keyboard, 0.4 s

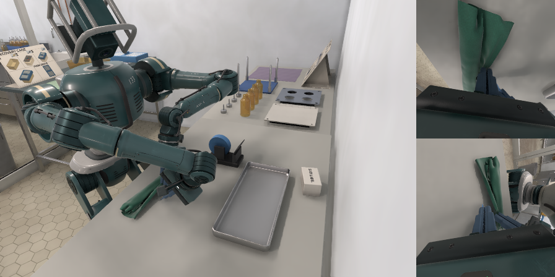R -149 514 620, -58 70 42, -60 -71 36, 2. L -166 529 700, -16 93 -34, 85 -5 -53, 2. Base. Camera 1440, -2 48 88, 100 5 0

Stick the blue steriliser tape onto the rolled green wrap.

R> a1 f7 w1 z2 L> z2
